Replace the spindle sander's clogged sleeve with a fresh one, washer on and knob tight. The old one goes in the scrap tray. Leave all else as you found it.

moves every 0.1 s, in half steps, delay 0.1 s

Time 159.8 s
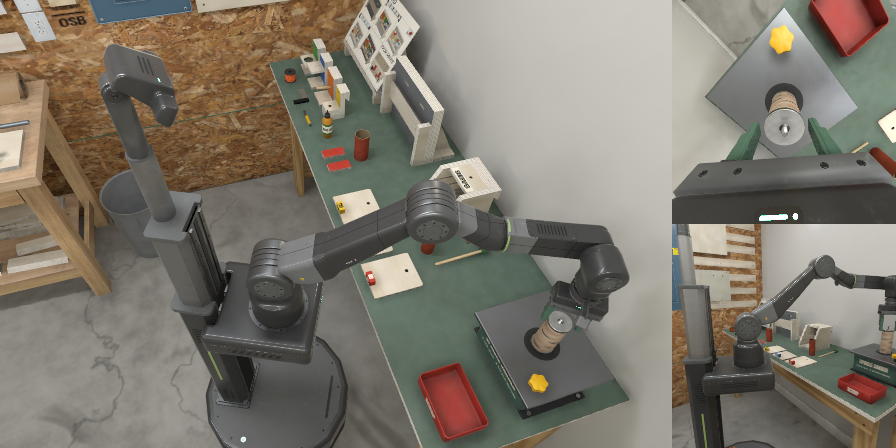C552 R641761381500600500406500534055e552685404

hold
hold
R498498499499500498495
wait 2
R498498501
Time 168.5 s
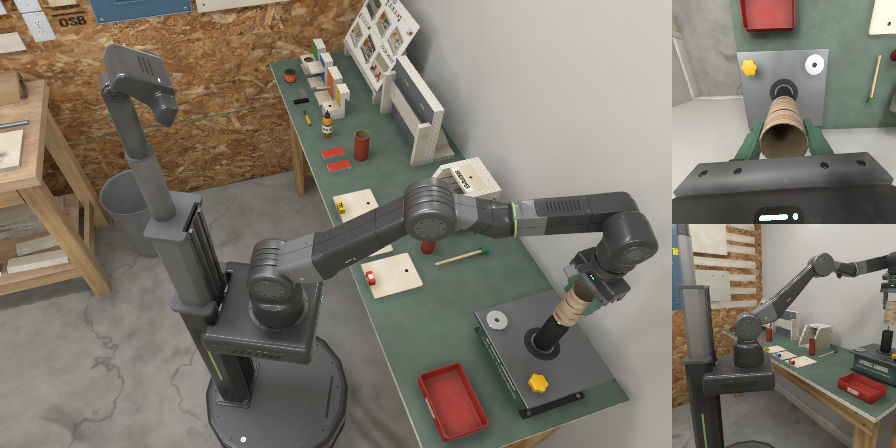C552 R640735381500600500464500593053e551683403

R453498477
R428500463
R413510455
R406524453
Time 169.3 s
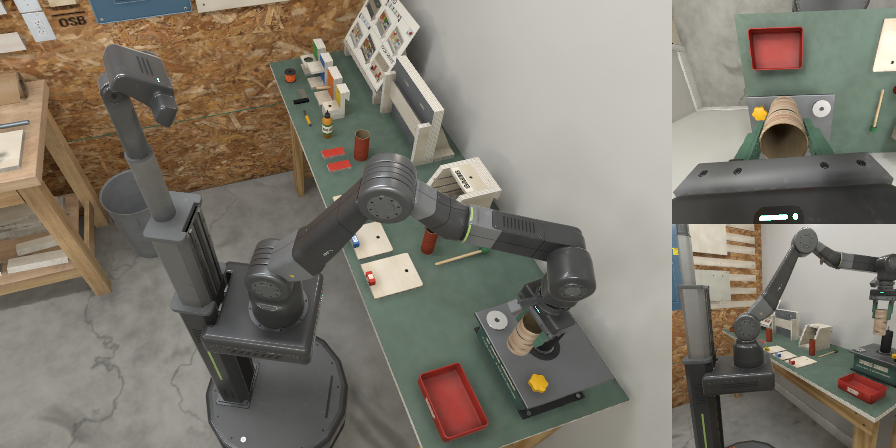C552 R610744365500600500464500593053e527662398

R411546456
R416554458
R426566462
R441580470
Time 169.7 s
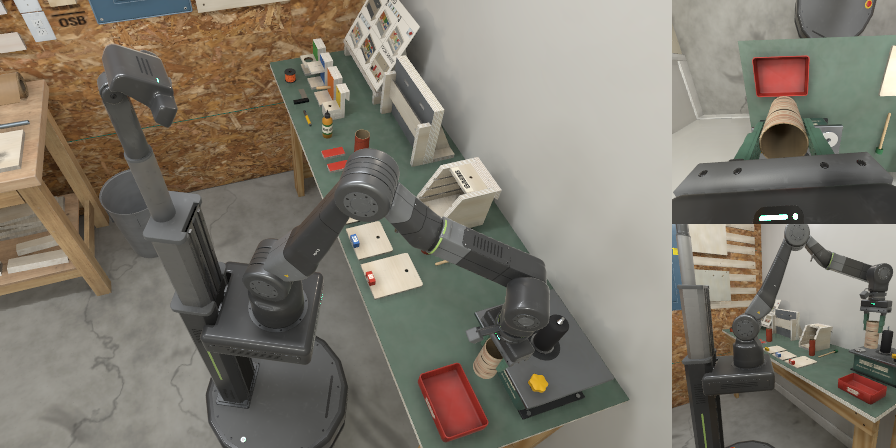C552 R591755355500600500464500593053e518657395

R456592478
R473600487
R486604496
R494606500
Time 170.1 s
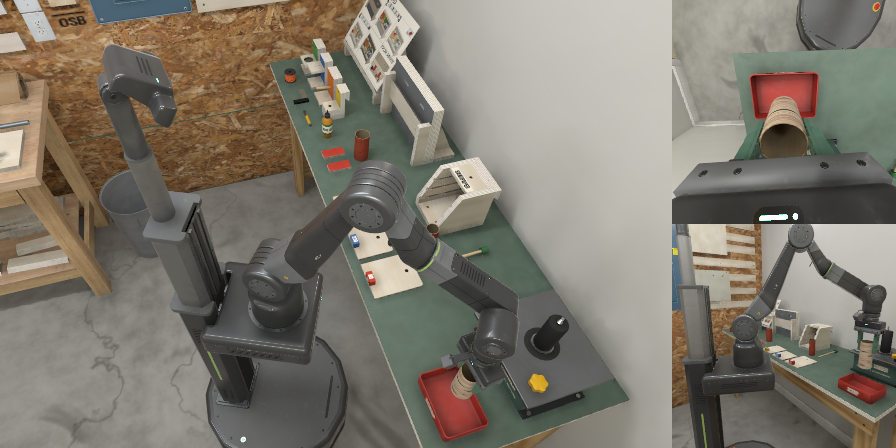C552 R583776351500600500464500593053e521659390

R496604501
R498588501
R499568502
R499546502
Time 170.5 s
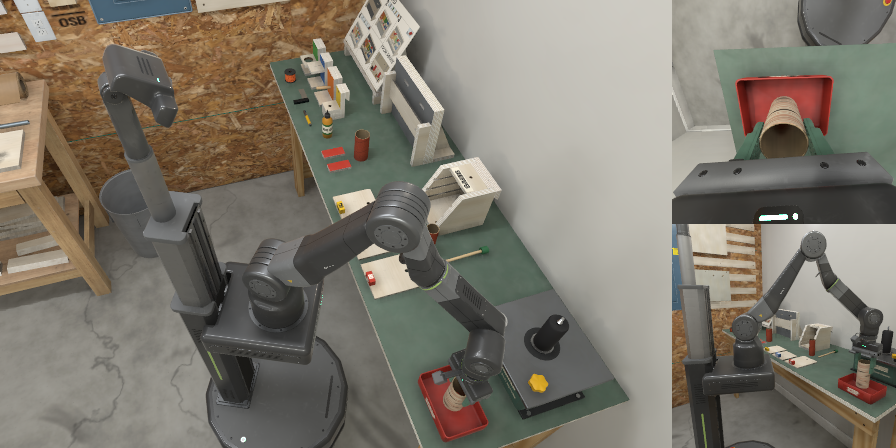C552 R583798351500600500464500593053e532668386

R496528501499500498519
R496512501
R498502501500500500500
hold
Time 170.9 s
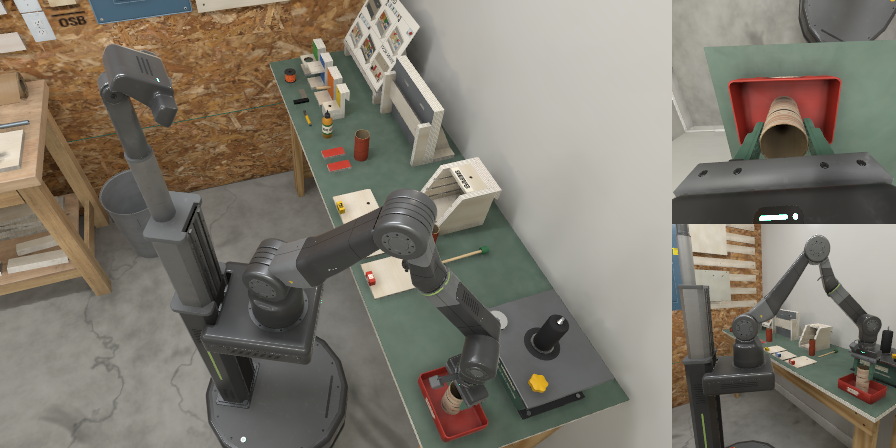C552 R583803351501600500464500593055e536672385

hold
hold
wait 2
R499476502500500500508
R499448502
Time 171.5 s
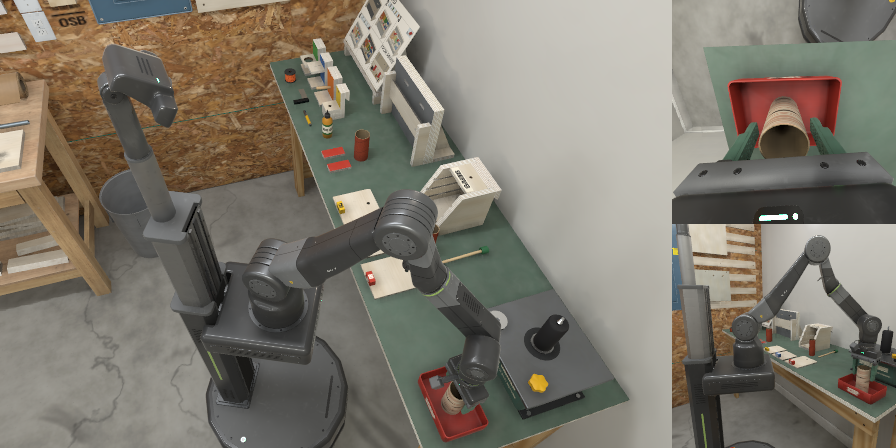C552 R583803351500600500464500593072e535671385

R497422503
R497408509
R491412534
R485430561
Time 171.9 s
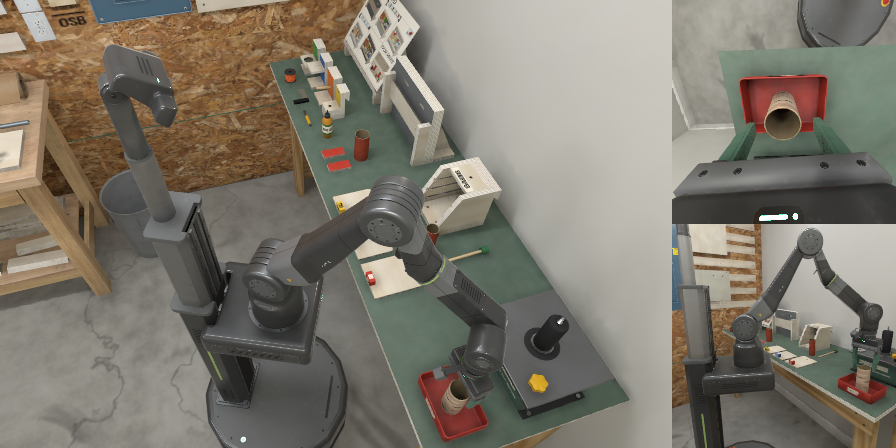C552 R583788352500600500464500593080e528664388

R477458584
R475484597
R472496602
R473498604
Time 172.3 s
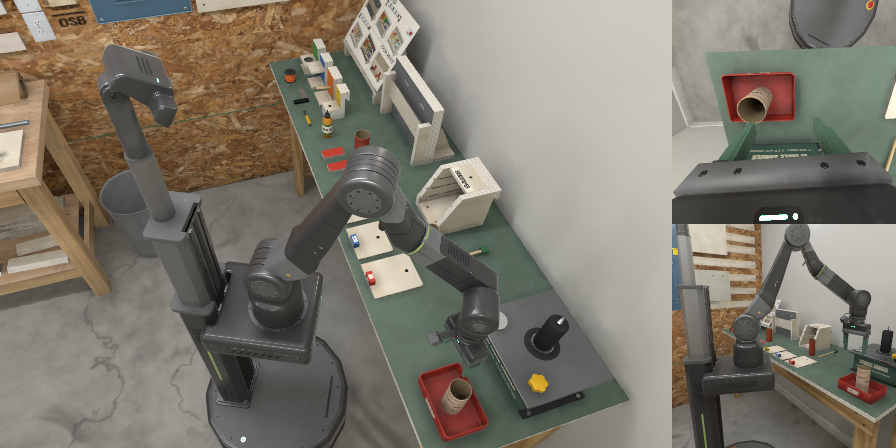C552 R579778368500600500464500593080e518656398

R472498602
R472500602
R472500602
R472498602
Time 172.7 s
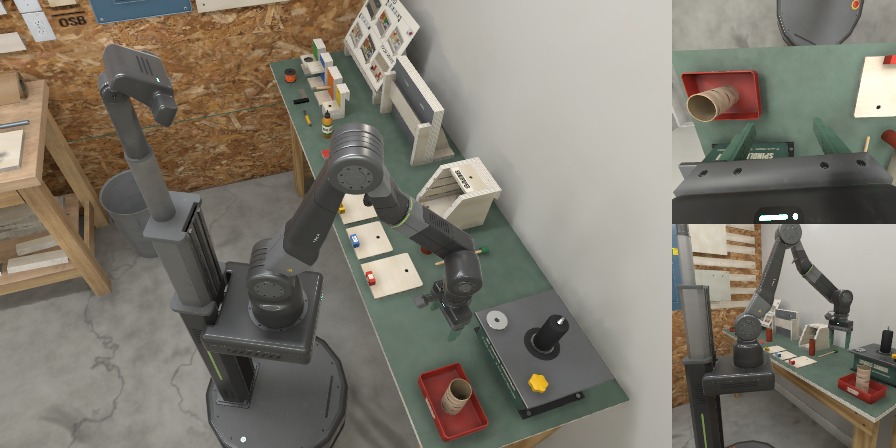C552 R574778391500600500464500593080e512653409

R472498602
R472498602
R472500602
R474500602
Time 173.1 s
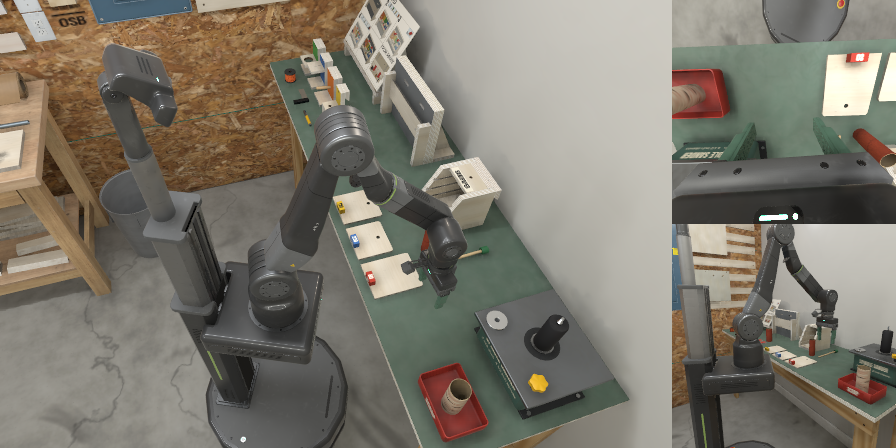C552 R567778416500600500464500593080e505650420

R474500602
R474498602
R474498602
R474498602
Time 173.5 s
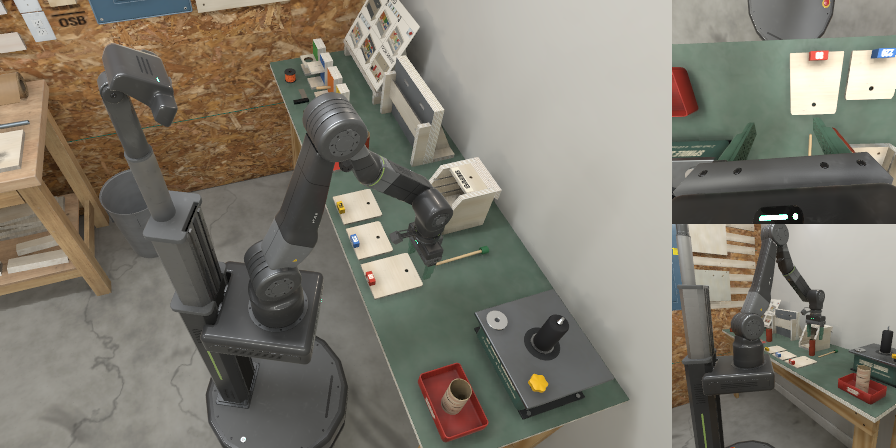C552 R562778439500600499464501593080e502650428

R474500602
R474500602
R474498602
R474498602
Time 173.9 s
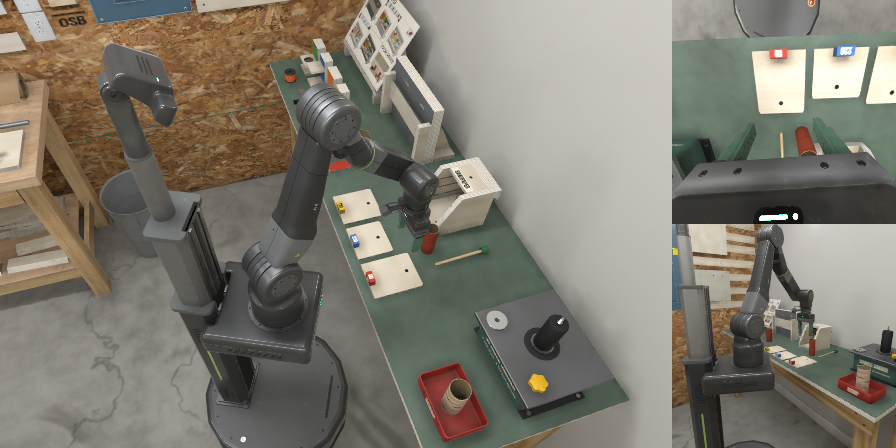C552 R557778461500600500464501593080e499651437

R474500602
R474500602
R474500602
R474498602
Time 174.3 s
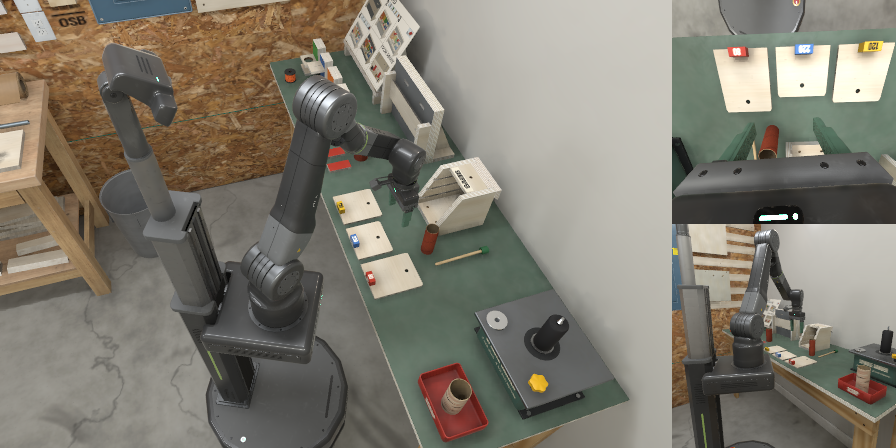C552 R552778481500600499464501593080e498653445

R474498602
R476498601
R474500600
R474500600
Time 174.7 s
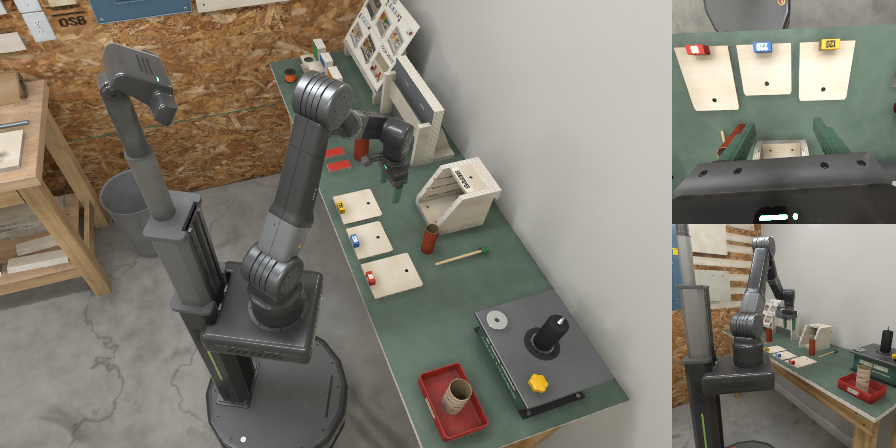C552 R546778506500600500464500593080e496659459

R474498600
R474498600
R474498600
R476500599
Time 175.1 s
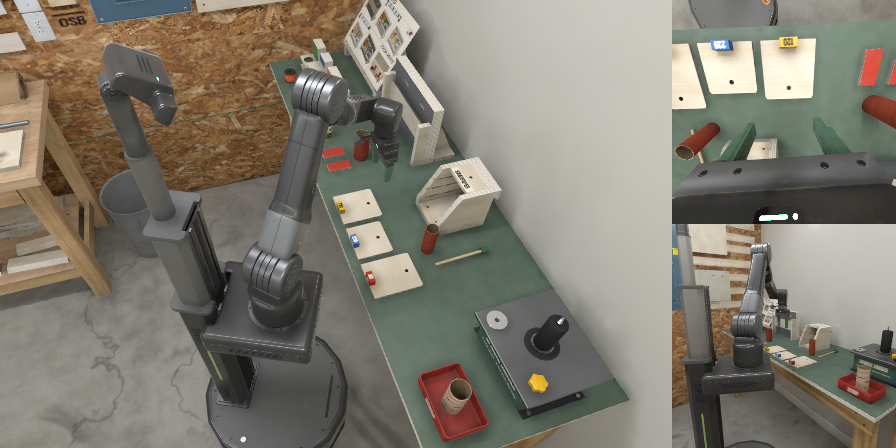C552 R541778526500600500464500593080e494664468

R476500599
R474500600
R474498600
R474498600
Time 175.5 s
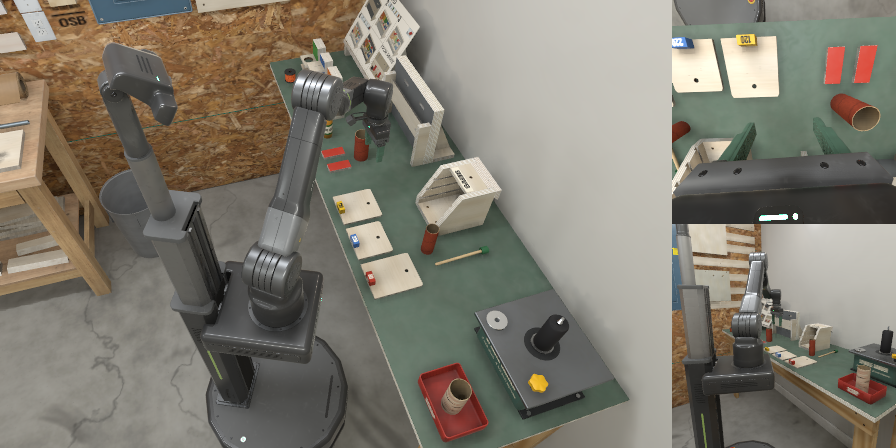C552 R536778548500600500464500593080e493673480

R474502600
R475508597
R477522590
R481536581
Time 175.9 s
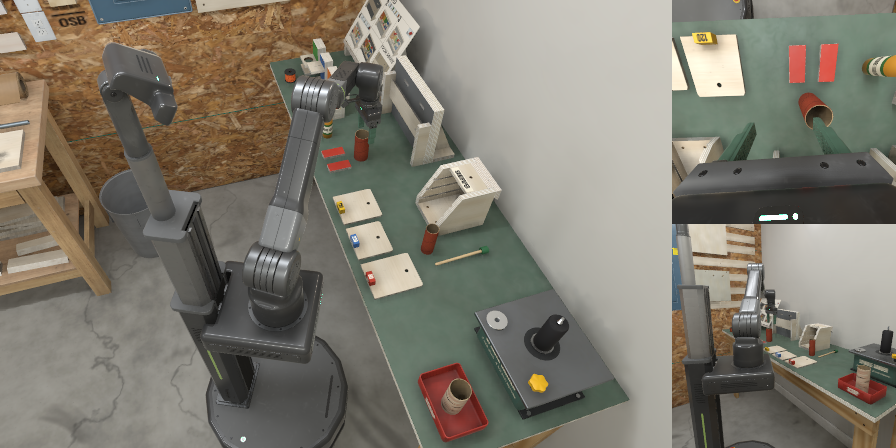C552 R530779570500600500464500593080e491687493

R486538558
R490532535
R494516514
hold
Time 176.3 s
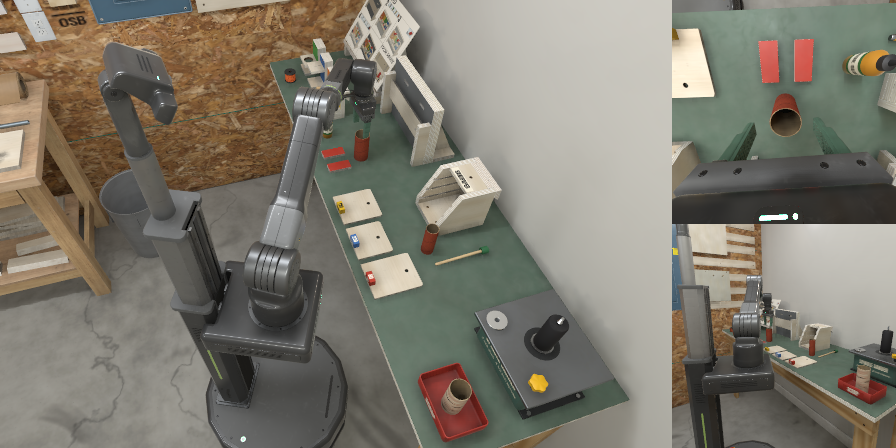C552 R527787584500600500464500593080e490701503

R501498498
hold
hold
hold
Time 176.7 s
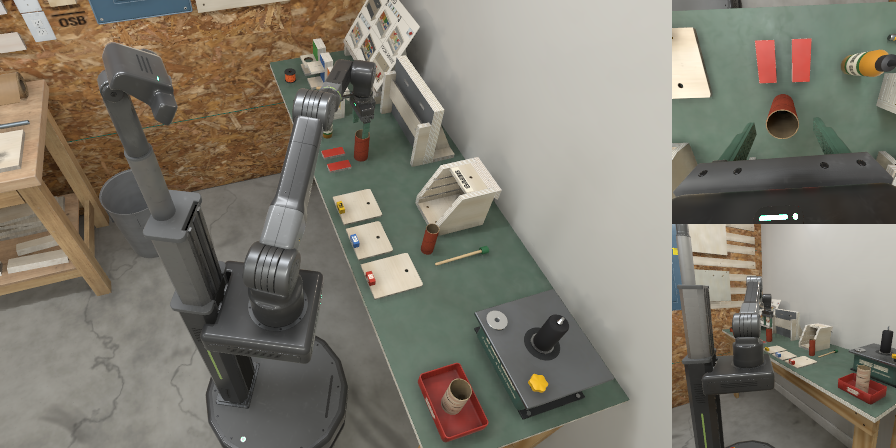C552 R527788585500600500464500593080e490702503

R501498496
R503498495
hold
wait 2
R508518500500500500497
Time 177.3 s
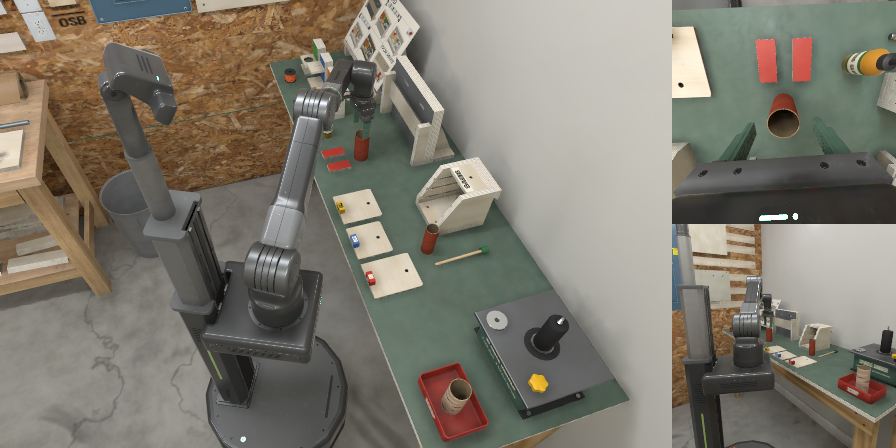C552 R527787584500600500464500593080e490702503

R517538501500500500496
R513552500500500500508
R504556499
R499552498
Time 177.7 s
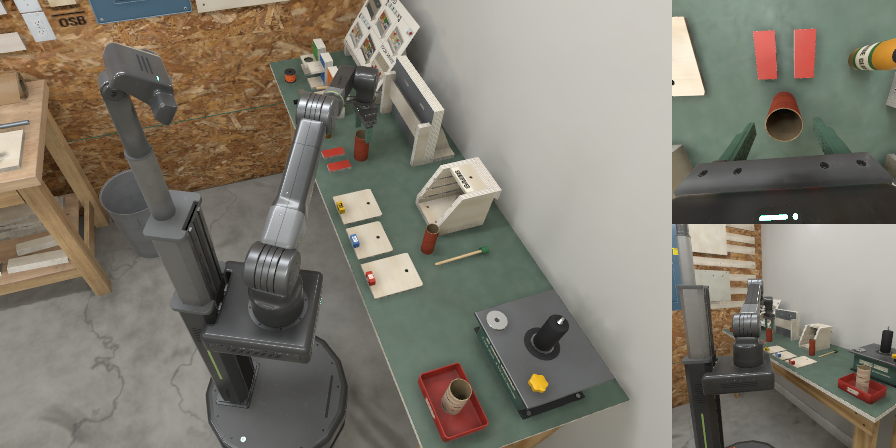C552 R530795585500600500464500593080e491707505

R499542498500500500497
R499522498
hold
R499498498502500499497
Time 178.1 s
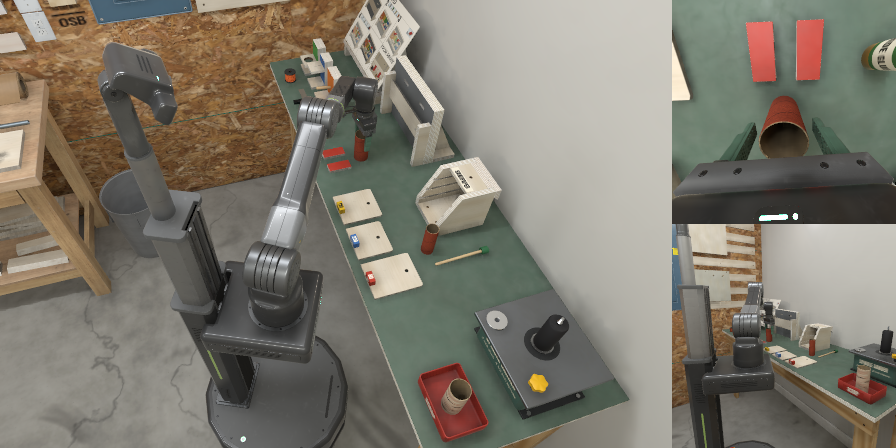C552 R530804585500600500464500593073e492711507

hold
R499498498500500500497
hold
R501498498500500500497
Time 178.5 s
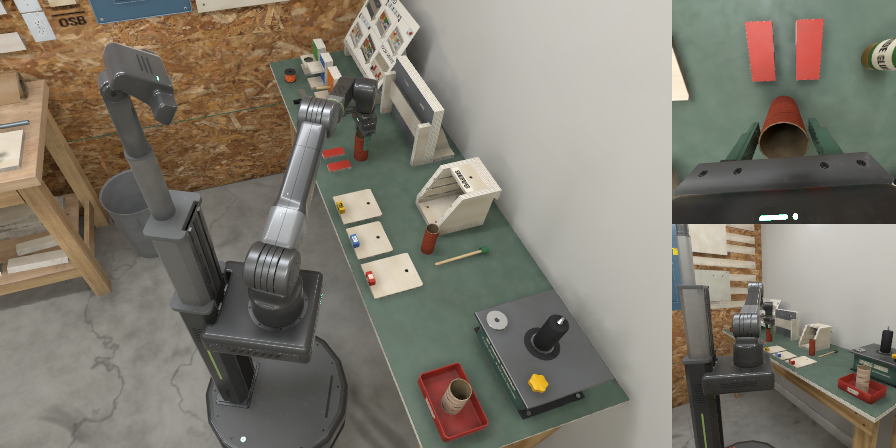C552 R529804585500600500464500593068e492711507

hold
R499498496500500500497
hold
R499498498500500500497
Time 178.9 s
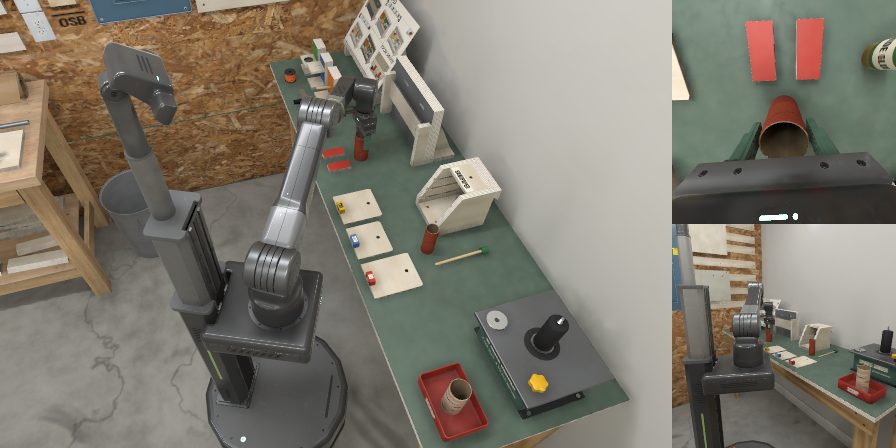C552 R530804585500600500464500593062e492711507

hold
R499500498500500500497
hold
R499498498500500500497
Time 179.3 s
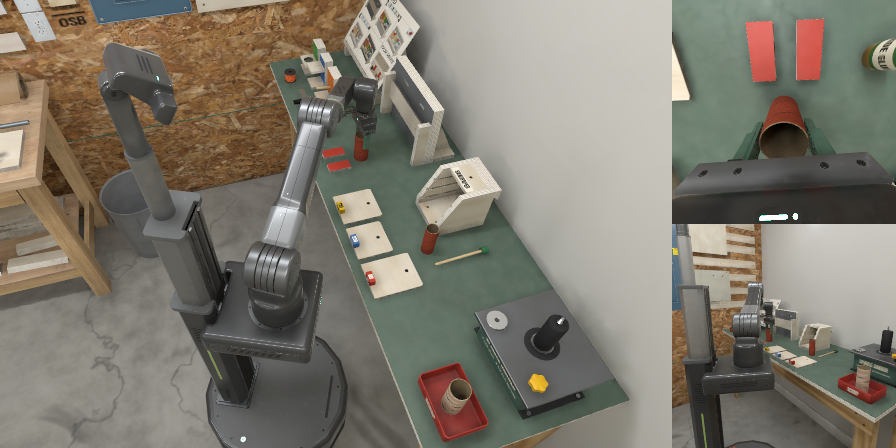C552 R530804585500600500464500593056e492711507

hold
hold
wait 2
R499484498
R499468498
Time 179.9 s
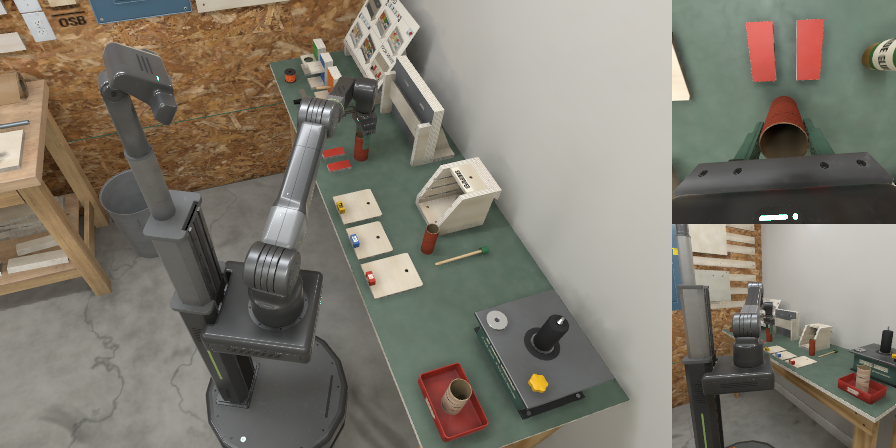C552 R530804585500600500464500593054e492711507

R499454498
R499450496
R501456498
R501468498
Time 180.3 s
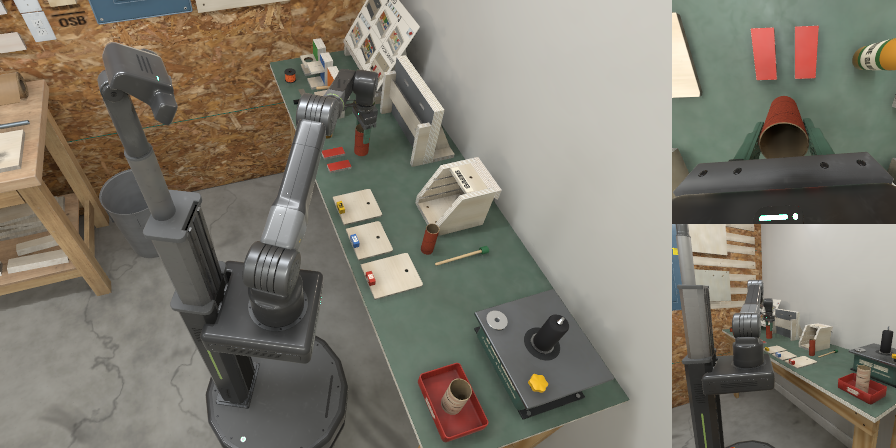C552 R529795585500600500464500593054e491707505

R499484498
hold
hold
hold
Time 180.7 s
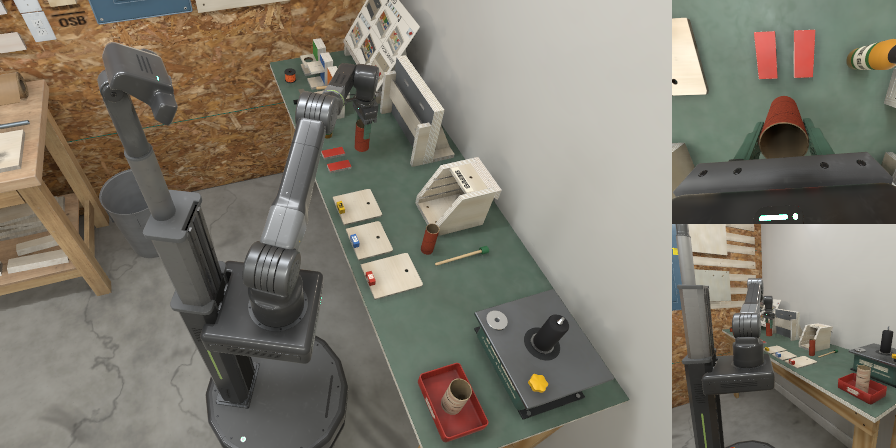C552 R529791585500600500464500593054e491705504

R505476490
R509450481
R515424473
R517412468
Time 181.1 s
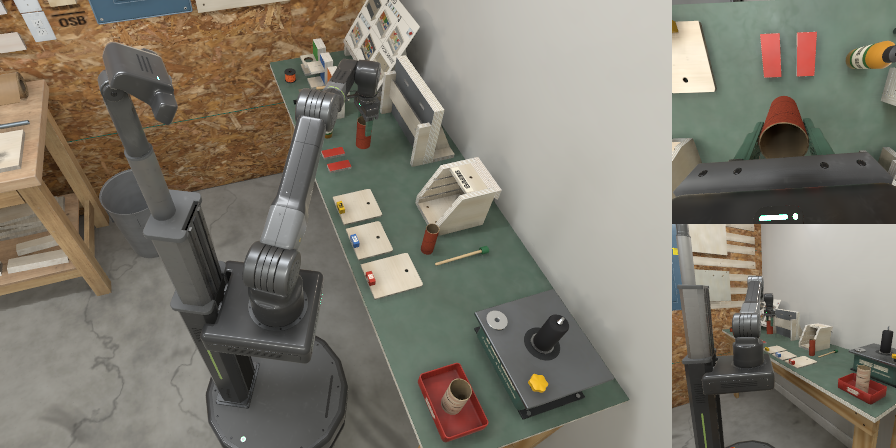C552 R531784582500600500464500593054e491702503

R521406460
R523406453
R529412443
R535422435
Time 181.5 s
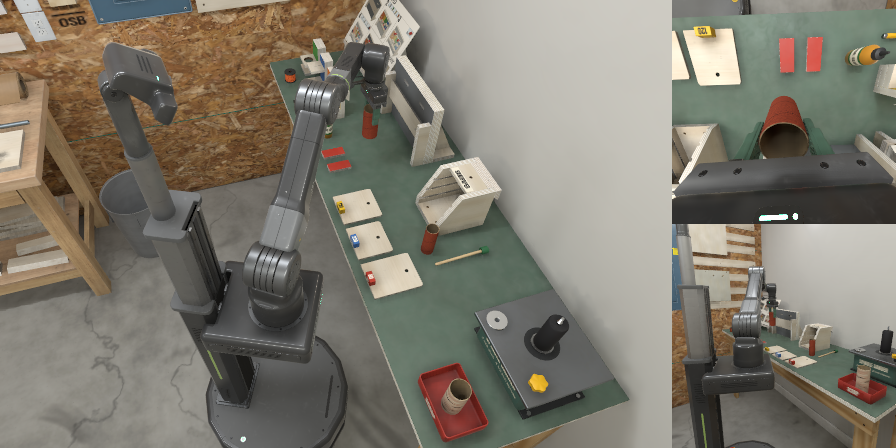C552 R537762572500600500464500593054e493685491

R539438423
R545452415
R548468410
R549478408
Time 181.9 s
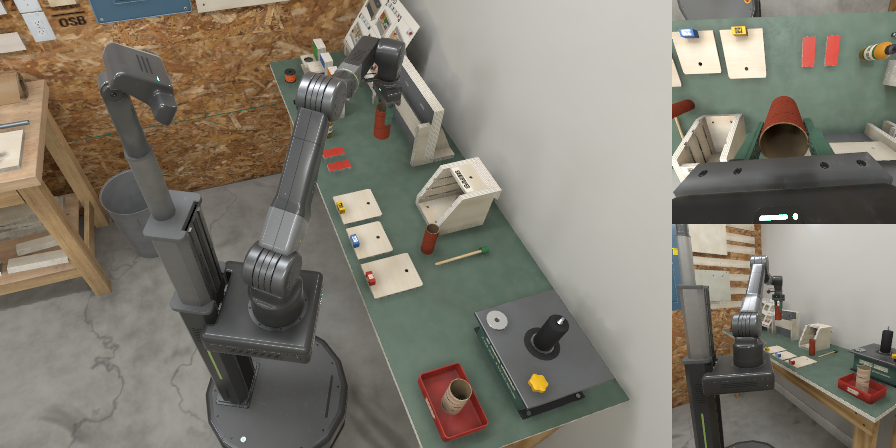C552 R545752557500600500464500593054e495675482

R551484407
R551486405
R551488405
R551486405
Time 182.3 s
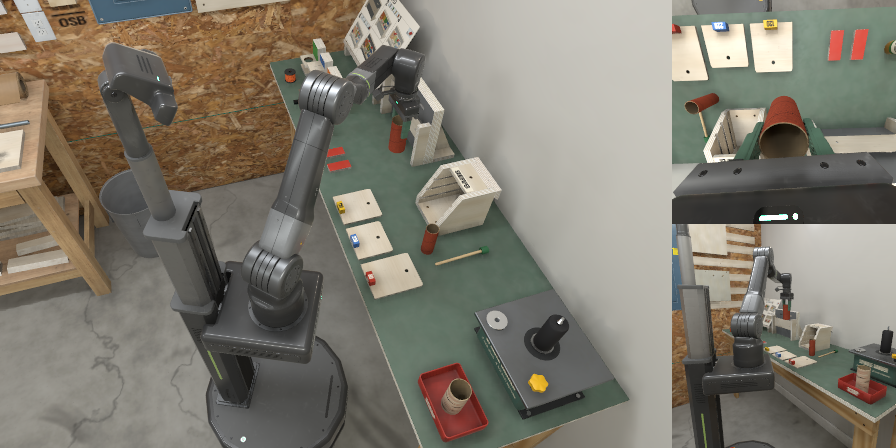C552 R556749537500600500464500593054e498666469

R551486405
R549486406
R549488406
R549488406
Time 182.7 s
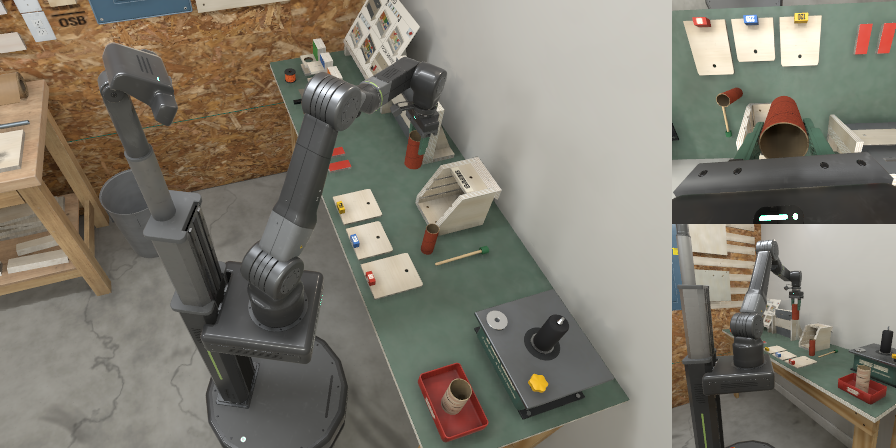C552 R567747516500600500464500593054e501660458

R551486405
R551486405
R549486408
R549488406
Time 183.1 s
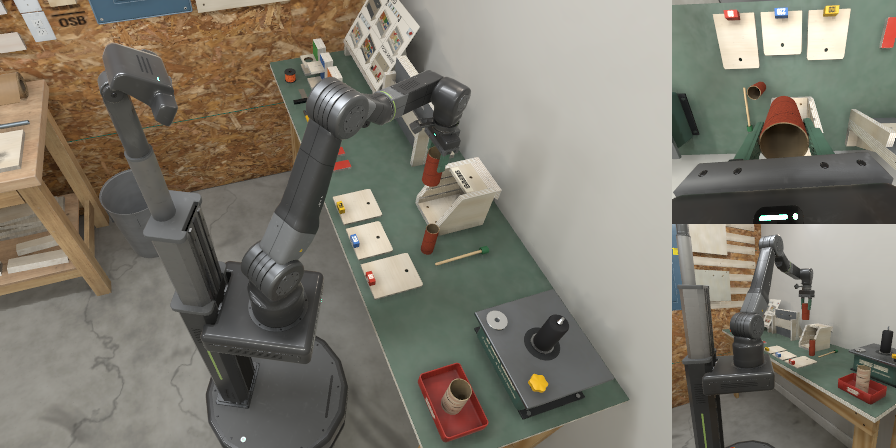C552 R579744493500600500464500593054e505656446

R549486406
R549486406
R549486406
R549488406
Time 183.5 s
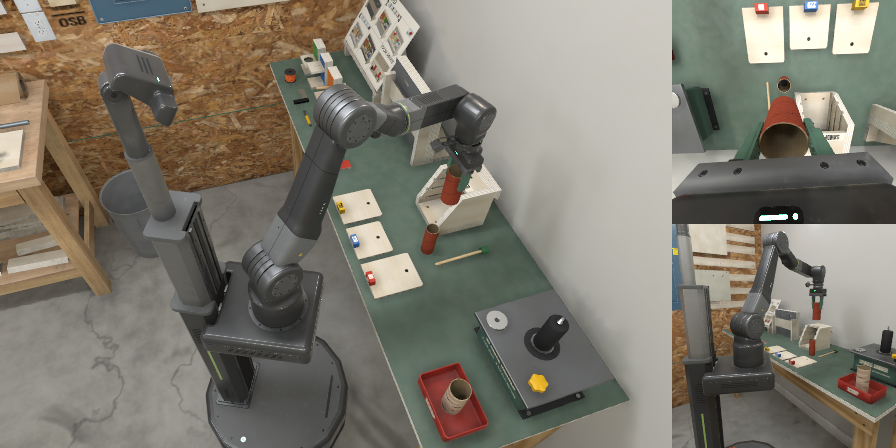C552 R589742476500600500464500593054e508655440

R549486406
R549486406
R549488406
R549488406
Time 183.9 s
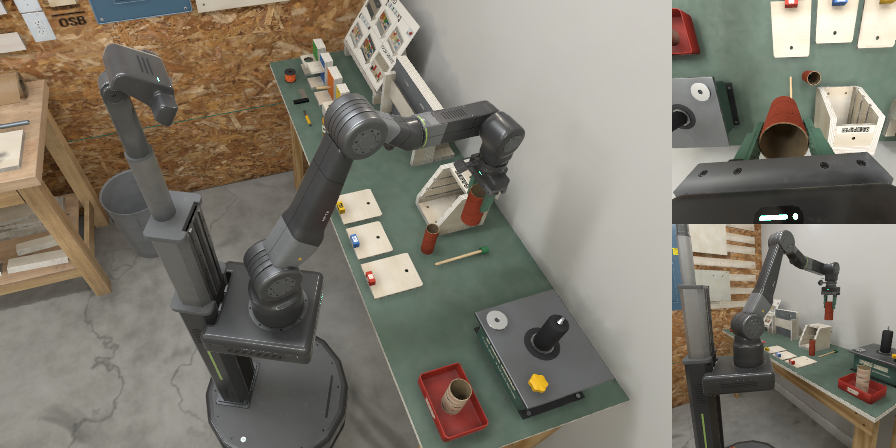C552 R600739455500600500464500593054e513656433

R549486406
R549486406
R549486406
R549486406
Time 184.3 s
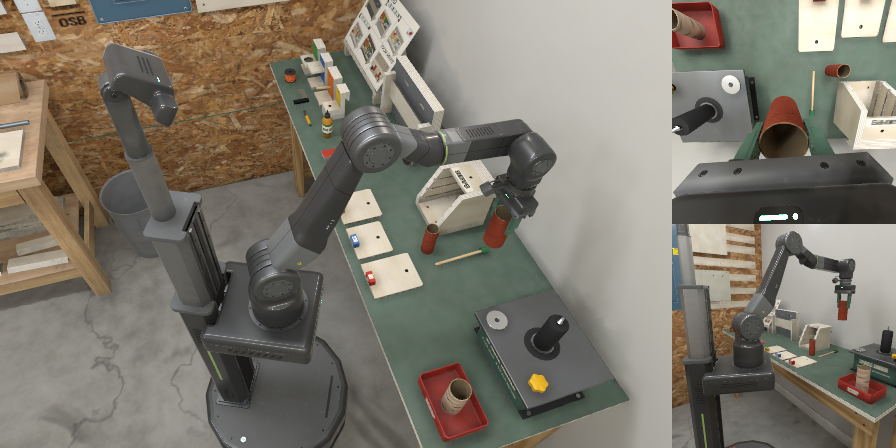C552 R612737435500600500464500593054e520658426

R547488406
R547488406
R549488406
R549488406
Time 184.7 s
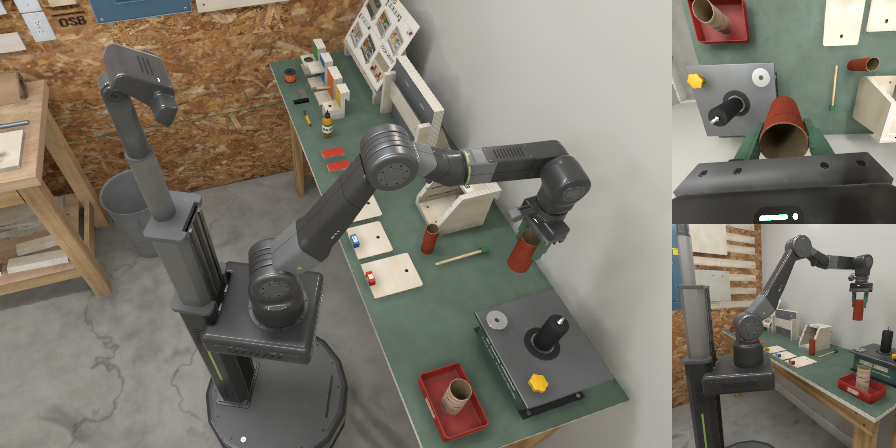C552 R624734412500600500464500593054e532665417

R549492408
R549494408
R547496408
R543498414
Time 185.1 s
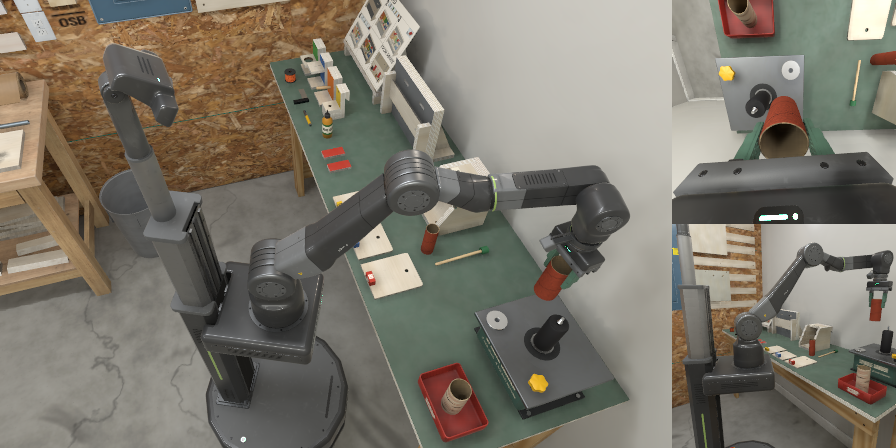C552 R635733392500600500464500593054e544675409

R532500434
R522500456
R510500478
hold
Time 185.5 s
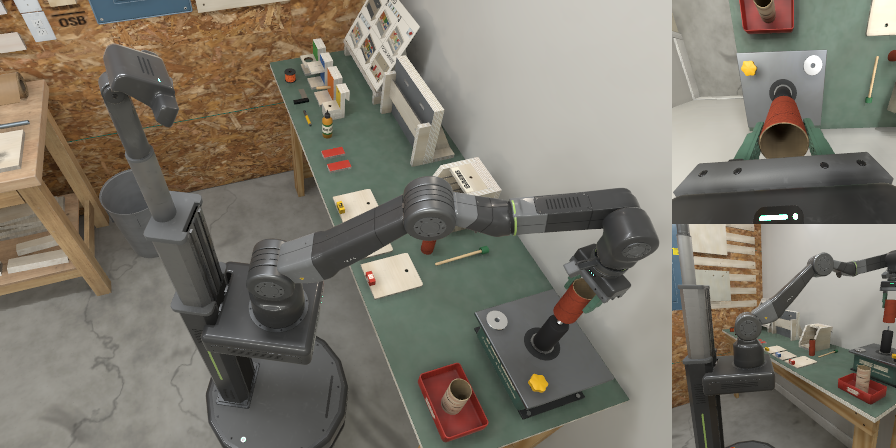C552 R641733381500600500464500593054e550683404

hold
hold
R498498501
hold
R498506501
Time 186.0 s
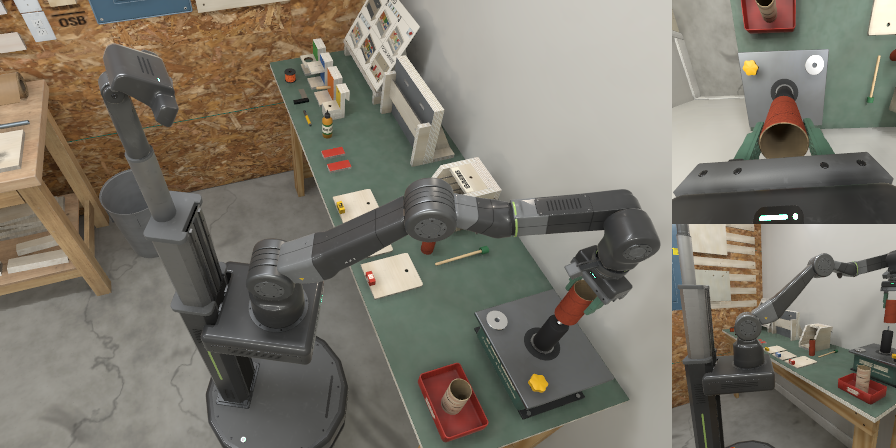C552 R641733381500600500464500593054e551684404

R498522501
R498536501
R496542501
R496536501
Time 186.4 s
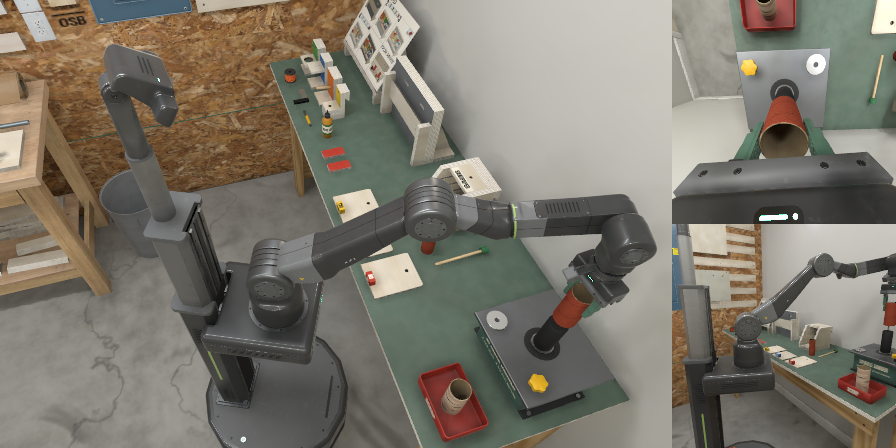C552 R641738381500600500464500593054e551684404

R498526501
R498518501
R498516501
R496512501
